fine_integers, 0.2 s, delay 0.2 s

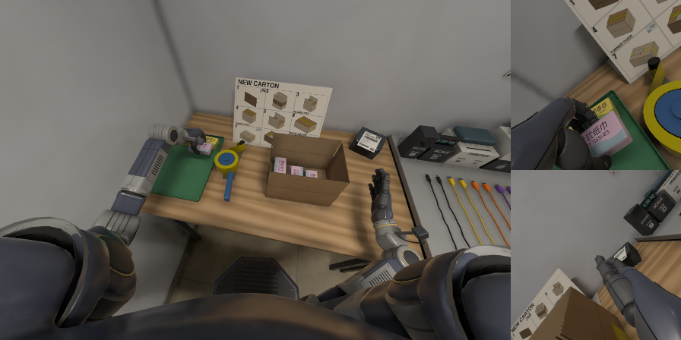R 409 -325 933, 73 68 0, 68 -73 0, 29, tips 55 104 75, 26 143 96, 5 153 102, -18 145 97, -40 123 85. L 610 287 845, 7 -1 -100, -98 16 -7, 47, tips 15 -16 124, 21 -78 125, 4 -78 125, -13 -78 122, -27 -74 109. Base. Head 3 56. Camera 104 5 1435, 56 3 -83, 6 -100 0
40866,-32524,93311,-17820,-7038,-17804,2938,5492,10357,7481,2647,14309,9642,485,15283,10223,-1756,14525,9706,-3996,12266,8542,61019,28734,84526,-20018,23570,-827,4689,1493,-1612,12432,2101,-7792,12525,421,-7811,12536,-1269,-7790,12179,-2726,-7447,10920,0,0,0,605,9784

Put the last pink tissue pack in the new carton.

40863,-32504,93318,-17808,-7041,-17820,2921,5474,10402,7472,2651,14355,9722,458,15292,10219,-1748,14478,9753,-3989,12255,8553,60010,24356,94337,-17016,26034,-962,3146,1652,-4933,11523,2108,-5984,12224,424,-6912,12340,-1225,-7328,12067,-2722,-7432,10920,5,8,0,610,9778
